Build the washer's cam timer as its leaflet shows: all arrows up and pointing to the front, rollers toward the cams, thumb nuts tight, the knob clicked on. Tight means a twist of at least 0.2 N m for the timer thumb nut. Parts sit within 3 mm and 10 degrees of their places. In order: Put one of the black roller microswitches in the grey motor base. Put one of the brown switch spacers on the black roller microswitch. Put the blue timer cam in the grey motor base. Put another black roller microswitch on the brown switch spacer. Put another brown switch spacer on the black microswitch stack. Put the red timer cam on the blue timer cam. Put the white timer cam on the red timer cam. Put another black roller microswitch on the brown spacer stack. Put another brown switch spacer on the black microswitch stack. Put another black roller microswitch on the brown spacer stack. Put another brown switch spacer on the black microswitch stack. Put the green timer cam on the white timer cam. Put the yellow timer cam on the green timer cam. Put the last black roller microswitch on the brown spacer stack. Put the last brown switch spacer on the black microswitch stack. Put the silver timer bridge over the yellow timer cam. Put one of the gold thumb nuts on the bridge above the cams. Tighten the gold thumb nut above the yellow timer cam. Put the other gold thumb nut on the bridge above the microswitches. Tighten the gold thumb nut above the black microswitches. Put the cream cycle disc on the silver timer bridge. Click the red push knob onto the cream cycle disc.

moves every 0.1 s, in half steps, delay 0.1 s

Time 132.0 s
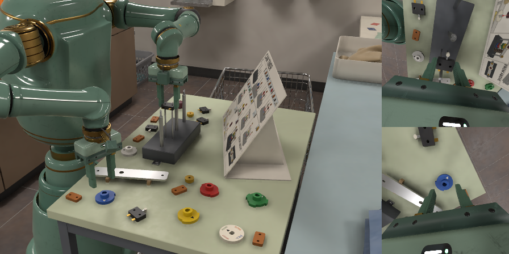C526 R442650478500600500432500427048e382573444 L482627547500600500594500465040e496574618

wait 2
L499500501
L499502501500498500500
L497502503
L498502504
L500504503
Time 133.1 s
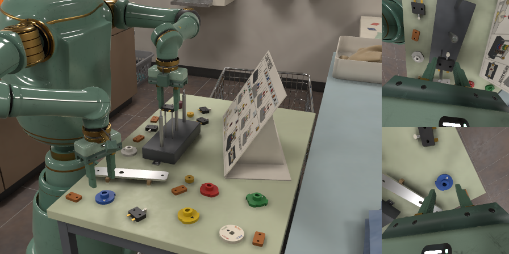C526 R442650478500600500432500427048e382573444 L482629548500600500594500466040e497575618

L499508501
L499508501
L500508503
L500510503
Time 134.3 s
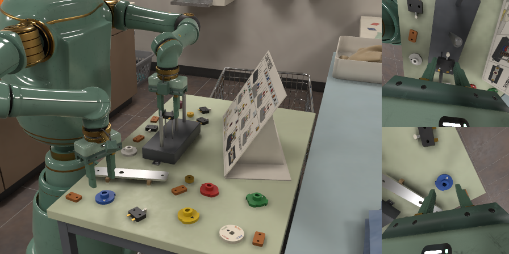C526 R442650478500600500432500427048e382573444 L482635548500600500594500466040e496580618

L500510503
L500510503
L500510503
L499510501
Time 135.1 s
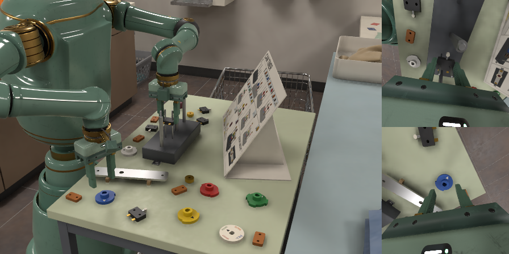C526 R442650478500600500432500427048e382573444 L482640548500600500594500466040e496584619

L499510501
L500510500
L500510500
L501510501
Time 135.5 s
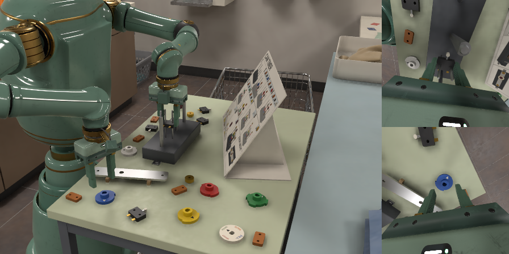C526 R442650478500600500432500427048e382573444 L482643548500600500594500466040e495586618

L500510503
L500510503
L499510501
L499510501
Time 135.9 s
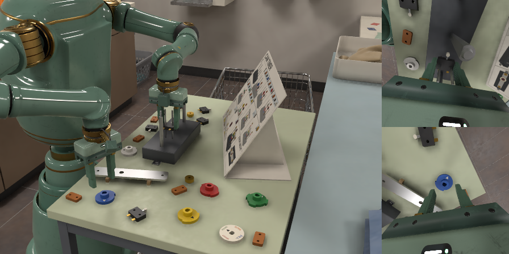C526 R442650478500600500432500427048e382573444 L482645548500600500594500466040e495588619

L499510501
L499512501
L500512503
L499510501
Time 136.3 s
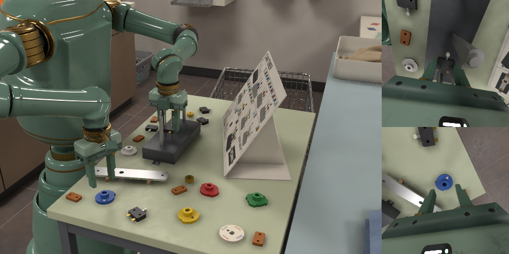C526 R442650478500600500432500427048e382573444 L482647548500600500594500466040e495589619

hold
L499502501
hold
hold
L500500503500500500514
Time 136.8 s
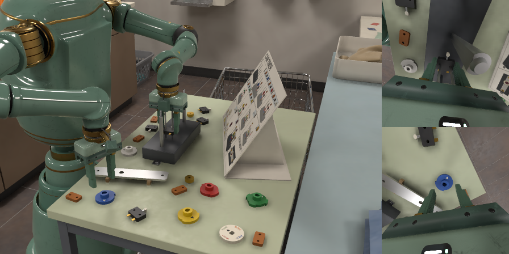C526 R442650478500600500432500427048e382573444 L482648548500600500594500466040e495590619

L500500503500500500513
L499498501
hold
hold
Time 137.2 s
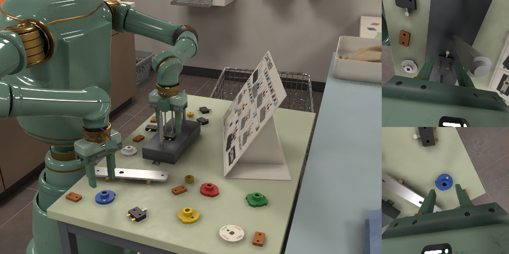C526 R442650478500600500432500427048e382573444 L482648548500600500594500466053e495591619

L500490500
L501476501
L500462500
L500450500
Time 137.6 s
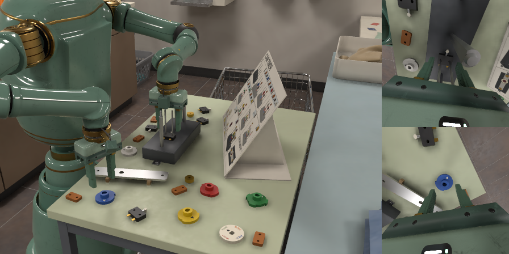C526 R442650478500600500432500427048e382573444 L482645548500600500594500466053e495589619

L499444499
L499442499500500503500
L500442500
L500444500
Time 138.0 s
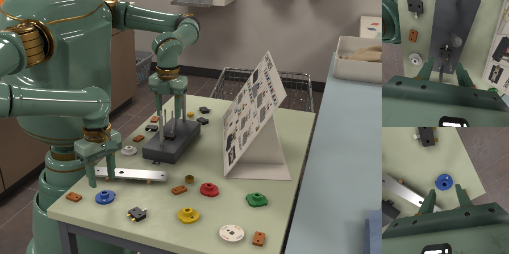C526 R442650478500600500432500427048e382573444 L482633548499600500594501466053e496580619

L497458500
L497472500
L499484501
L500494500
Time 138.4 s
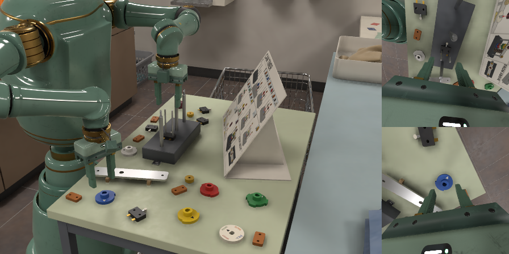C526 R442650478500600500432500427048e382573444 L482625548499600500594501466053e497573618

hold
hold
L497500503500500500505
L494498505
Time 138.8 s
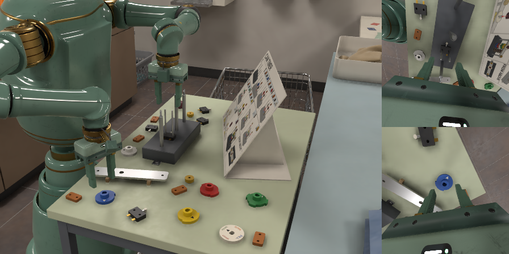C526 R442650478500600500432500427048e382573444 L482625548499600500594501466053e497572618

L491496508e500504506
L487496512
L482494516
L478492520
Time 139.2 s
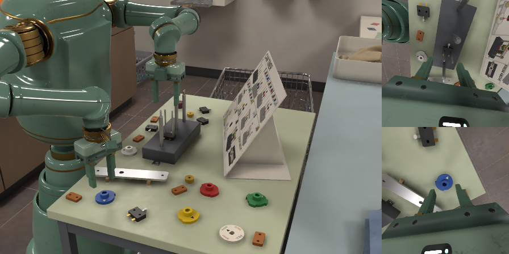C526 R442650478500600500432500427048e382573444 L480624550499600500594501466058e497573619

L473492524
L469492531500502500500
L467490538500510500500
L468492543500518500500
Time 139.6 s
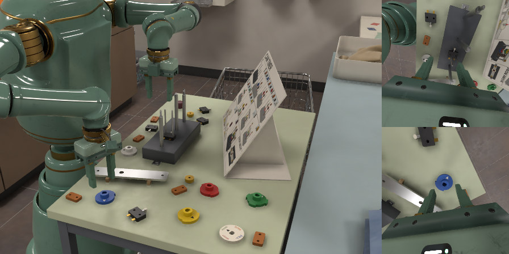C526 R442650478500600500432500427048e382573444 L474623556500600500593500464058e498570623

L473494547500526500500
L474498551501534501500
L476502554501536501500e505518538
L481504556501538501500e504522543
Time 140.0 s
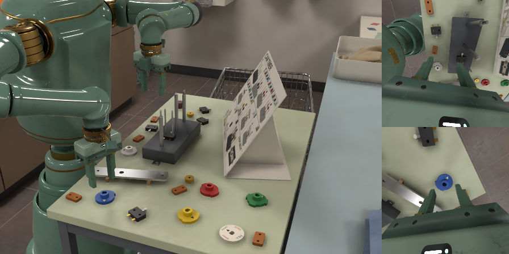C526 R442650478500600500432500427048e382573444 L468622566499600499584500445058e499570630

L488506555501538499500e501520543
L492506553501538499500
L495510556501538501500
L496512558501538501500
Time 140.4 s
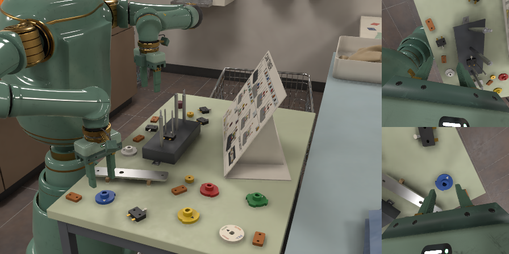C526 R442650478500600500432500427048e382573444 L466623578500600500565500424058e499575640

L499516555500536500500
L499520552500536500500
L497524549501538499500
L497530547501538499500
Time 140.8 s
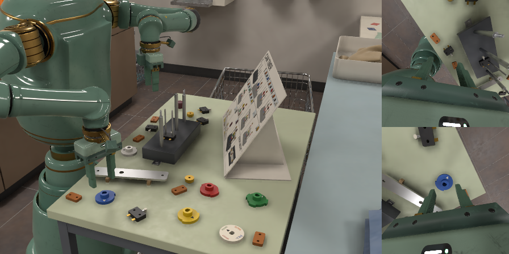C526 R442650478500600500432500427048e382573444 L466627590499600499541500409058e497581653

L495536542501536501500e477550546
L499538534501534501500
L501524518501522499500
hold
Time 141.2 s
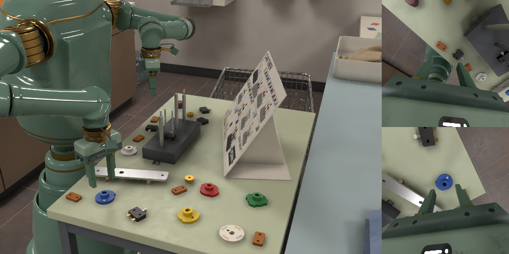C526 R442650478500600500432500427048e382573444 L465635598499600500516500401058e493591663

L500500500
hold
hold
L500506500500506500500
L503516500500512500500
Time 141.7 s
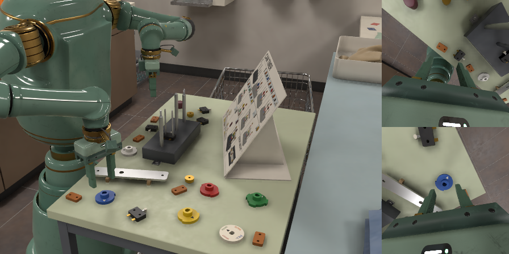C526 R442650478500600500432500427048e382573444 L466635598500600501515501401058e492592664

L506530500500518500500
L507540502500520500500
L506546503500522500500
L503548506500522500500
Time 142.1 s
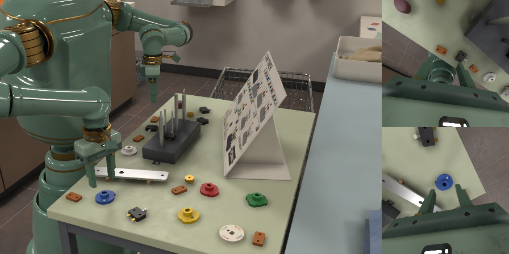C526 R442650478500600500432500427048e382573444 L467641598500600501503501400058e490598665

L498548510500522500500e465550521
L495548515499520499500e462548524
L492546515499516499500e465540524
L494544511500512500500
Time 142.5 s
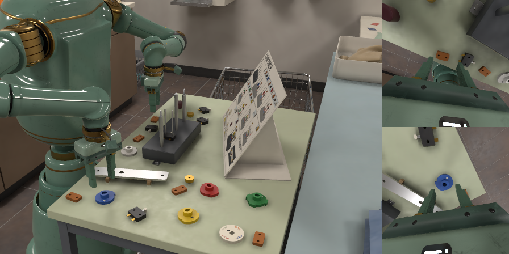C526 R442650478500600500432500427048e382573444 L467652600499600501486501401058e483608669

L497532506
L497522503
L499510501
hold
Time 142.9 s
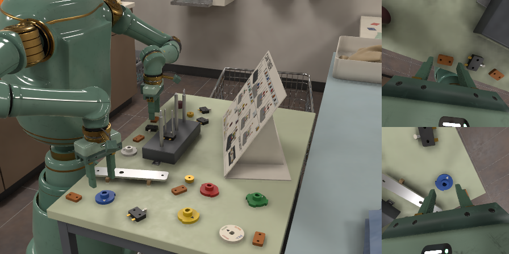C526 R442650478500600500432500427048e382573444 L466660601499600501481501402058e478613672

hold
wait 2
L500502500
L500504500
L500506500
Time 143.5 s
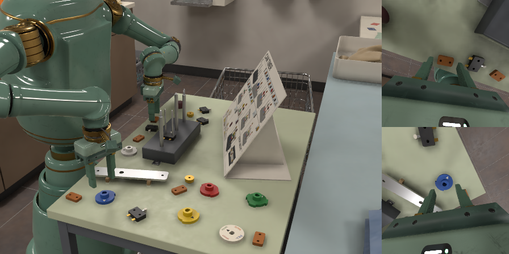C526 R442650478500600500432500427048e382573444 L466660601499600501481501402058e478614672

L500508500
L500508500
L500508500
L500508500
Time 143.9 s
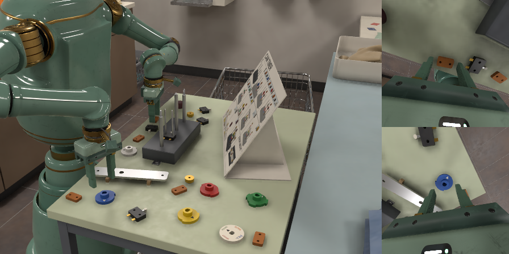C526 R442650478500600500432500427048e382573444 L466662601499600501481501402058e477615672

hold
L500502500
L500502500
hold
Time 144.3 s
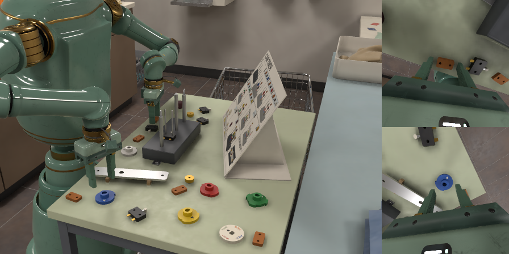C526 R442650478500600500432500427048e382573444 L466663601499600501481501402058e476615672

hold
L499500501500500500471
hold
hold
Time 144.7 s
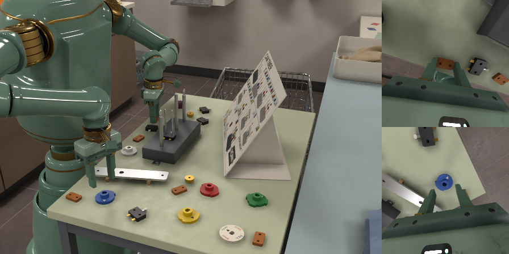C526 R442650478500600500432500427048e382573444 L466663601499600501481501402039e476615672

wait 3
L500496500
L500492497
L500488497
L500482497
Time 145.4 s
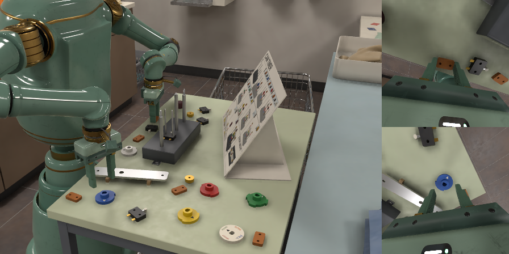C526 R442650478500600500432500427048e382573444 L466663601499600501481501402040e476615672

L500476494
L500470489500498500500
L502464482500490500500
L504458478500482500500
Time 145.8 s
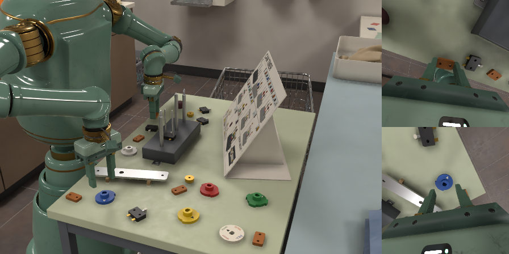C526 R442650478500600500432500427048e382573444 L466658600500600501482501402040e480612670

L504456472500474500500
L503454468500468500500
L502454463499466501500
L503454462499464501500e532462455
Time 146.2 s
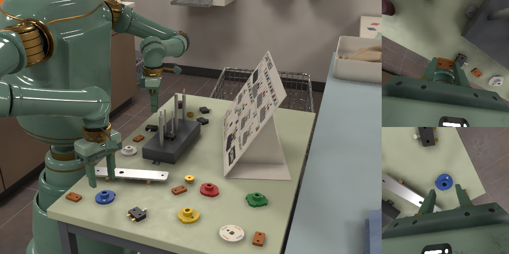C526 R442650478500600500432500427048e382573444 L467648594500600501500501400040e488605662

L504456461500462500500e529460452
L504456461500462500500e527456453
L504456463500464500500
L504456463500464500500
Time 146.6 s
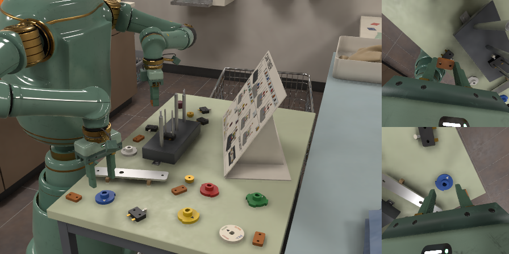C526 R442650478500600500432500427048e382573444 L468639585500600500528500404040e494595652

L504458461500464500500
L507460458500464500500
L510462458500464500500
L512466457497464500500
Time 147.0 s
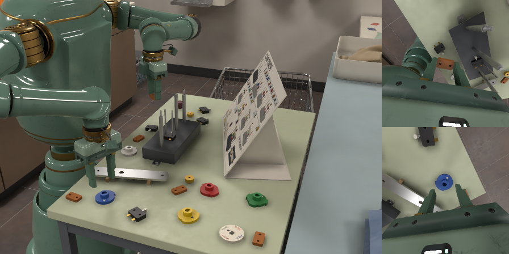C526 R442650478500600500432500427048e382573444 L469630577500600501553501415040e498584642

L515470454497464500500e503472462
L518474451500464500500e500474459
L519480450500464500500
L519486450499464499500
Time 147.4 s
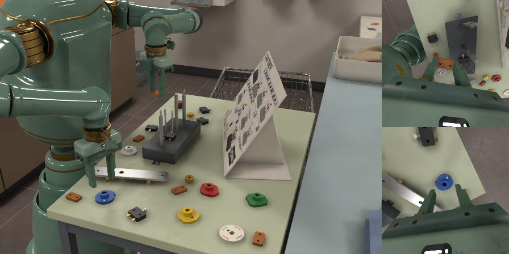C526 R442650478500600500432500427048e382573444 L472623567499600500574501433040e499576633

L523492451499464499500
L528498450499466499500
L526502454499472499500
L523506460499478499500
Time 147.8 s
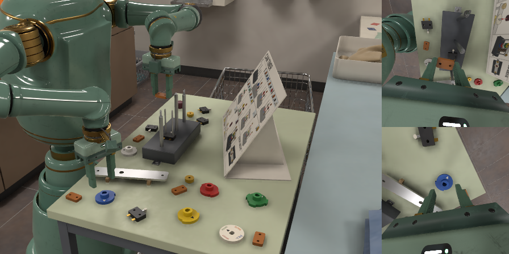C526 R442650478500600500432500427048e382573444 L478621556500600500589501455040e498572625

L518510467500488500500
L515514475500496500500
L509516486
L503518494
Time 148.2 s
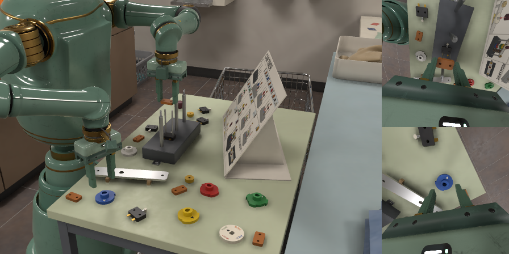C526 R442650478500600500432500427048e382573444 L482624548500600501594501465040e497573618

L500514497
L499508499
hold
hold
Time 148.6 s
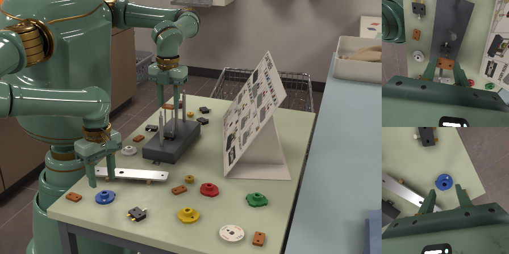C526 R442650478500600500432500427048e382573444 L482627547500600500594500465040e496575618

L499500501
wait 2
L500500503500498500500
L501502504500496500500e501510504
L500502503
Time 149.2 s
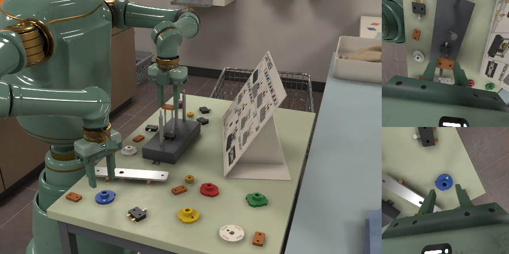C526 R442650478500600500432500427048e382573444 L482627547500600500594500465040e496575618

L499504501
L499504501
L499506501
L500506500
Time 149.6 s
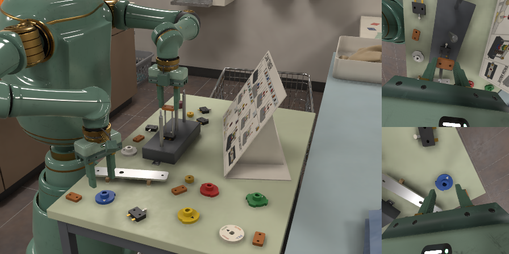C526 R442650478500600500432500427048e382573444 L482628548500600500594500466040e496577618

L500506500
L500508500
L501510501
L501510501
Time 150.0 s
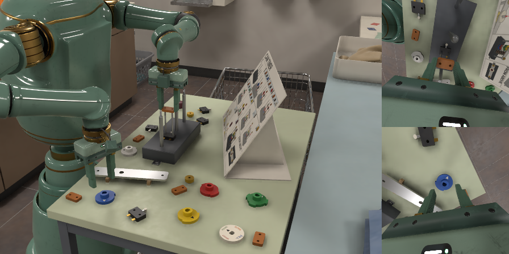C526 R442650478500600500432500427048e382573444 L482630548500600500594500466040e496578618

L501510501
L501510501
L499510501
L500512503
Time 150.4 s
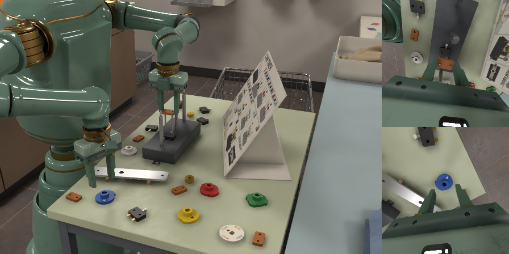C526 R442650478500600500432500427048e382573444 L482632548499600500594501466040e496580618

L501512501
L501510501
L501510501
L501510501
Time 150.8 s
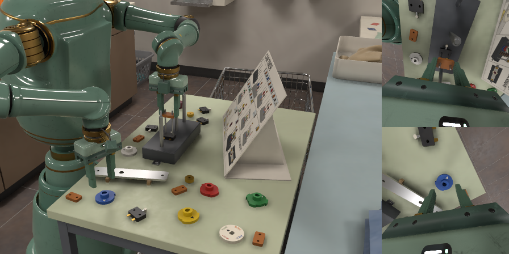C526 R442650478500600500432500427048e382573444 L482634548500600500594501466040e496582618

L500510503
L500510503
L500512503
L500512503500500500500
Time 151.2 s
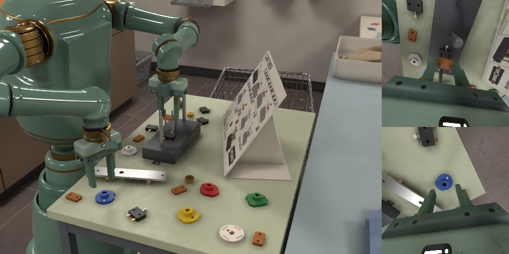C526 R442650478500600500432500427048e382573444 L482636548500600500594500466040e496583619

L499510501
L499510501
L499510501
L501510501
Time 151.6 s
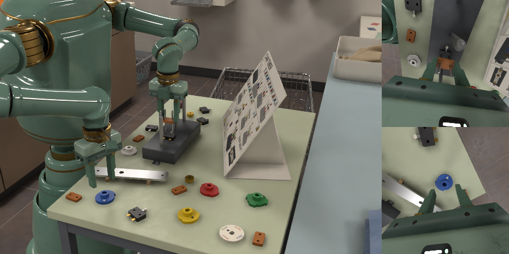C526 R442650478500600500432500427048e382573444 L482639548500600500594500466040e496585619

L501510501
L501510501
L501512501
L500512500
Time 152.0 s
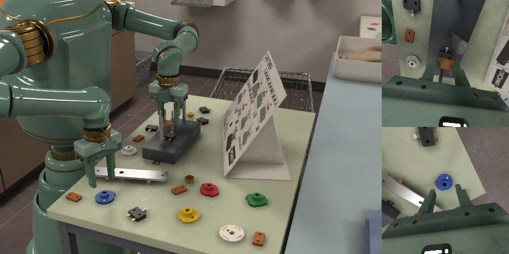C526 R442650478500600500432500427048e382573444 L482641548500600500594500466040e495587619

L500512500
L500510500
L499510501
L500510503
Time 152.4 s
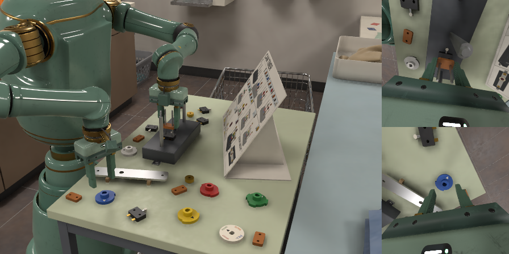C526 R442650478500600500432500427048e382573444 L482644548500600500594500466040e495589619

L500512500
L501512501
L500510503
L500508503
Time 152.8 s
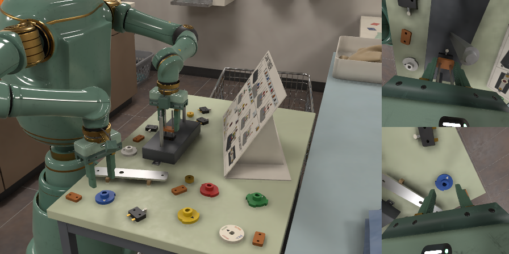C526 R442650478500600500432500427048e382573444 L482647548500600500594500466040e494590619

L499506501
L500504500
L500504500
hold
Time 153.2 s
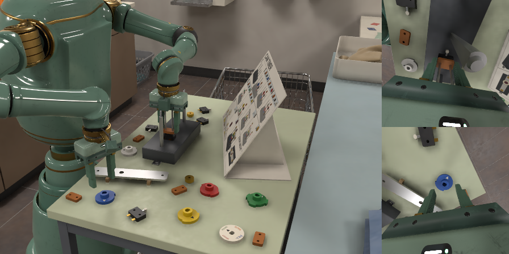C526 R442650478500600500432500427048e382573444 L482648548500600500594500466040e494591619

hold
hold
L500498500500500500515
L500498500500500500513
hold
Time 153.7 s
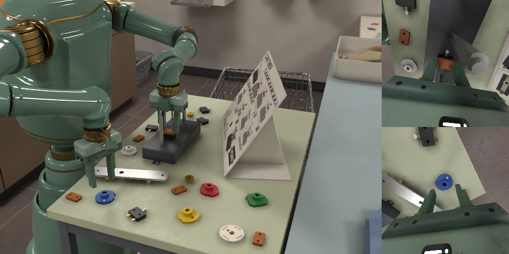C526 R442650478500600500432500427048e382573444 L482648548500600500594500466043e494592619

L499500501
L499494501
L499486501
L500472500
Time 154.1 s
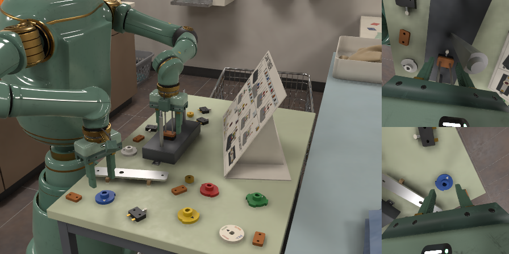C526 R442650478500600500432500427048e382573444 L482648548500600500594500466053e494591619

L501458501
L500448503e507470502
L500442503
L499440501
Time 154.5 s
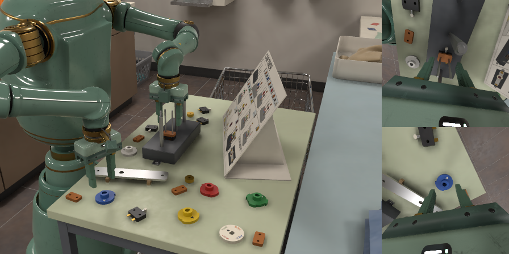C526 R442650478500600500432500427048e382573444 L483640548500600500594500466053e495586619

L497440500
L499442501500500500500
L501444501
L501454501
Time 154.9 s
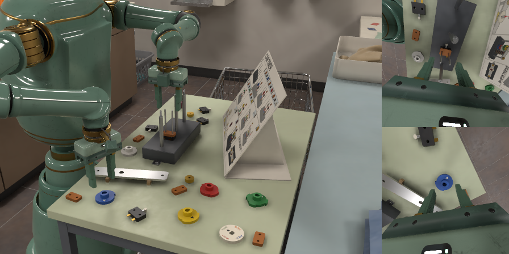C526 R442650478500600500432500427048e382573444 L482627548500600500594500466053e497576619

L500466500
L499480499
hold
hold
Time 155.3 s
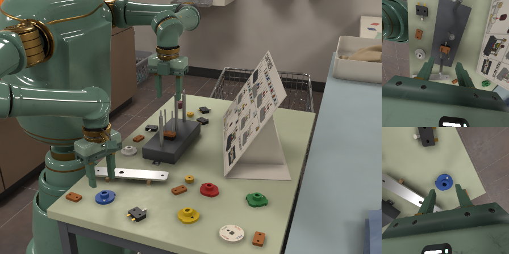C526 R442650478500600500432500427048e382573444 L483619548500600500594500466053e497570619

hold
L500498506500500500505
L500496511
L503490521
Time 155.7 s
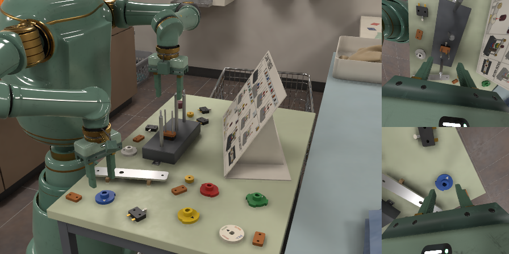C526 R442650478500600500432500427048e382573444 L483619549500600500594500466058e497570619

L507486529500502500500
L511486542500508500500e507500540
L516488556500514500500e509506554
L521490567500520500500e507508567
